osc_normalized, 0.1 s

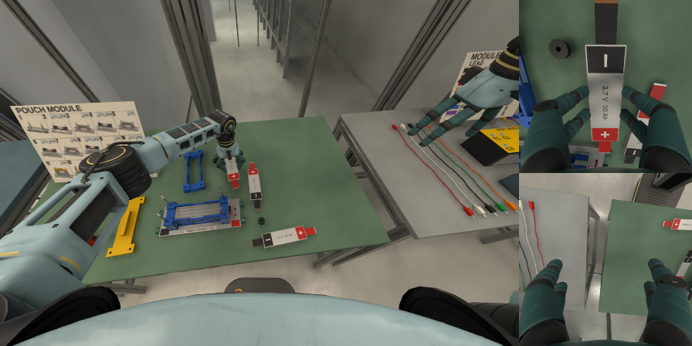R 450 -441 339, 0 0 -100, -25 97 0, 112, tips 19 -66 131, 19 66 131, -19 66 131, -19 -66 131. L 578 119 43, 1 0 -100, 26 -97 0, 40, tips 19 28 131, 19 -29 131, -19 -28 131, -19 28 131. Base. Head 0 54. Camera 128 -2 620, 58 0 -82, 0 -100 0

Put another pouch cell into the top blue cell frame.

[0.000, 0.000, 0.000, 0.000, 0.000, 0.000, -1.00, 0.000, 0.000, 0.000, 0.000, 0.000, 0.000, 0.000, 0.000, 0.000, 0.000, 0.000, 0.000, -0.052, 0.019, 0.067, -0.012, -0.004, 0.082, 0.54, 0.000, 0.000, 0.000, 0.000, 0.000, 0.000, 0.000, 0.000, 0.000, 0.000, 0.000, 0.000, 0.000, 0.000, 0.000, 0.000, 0.000]
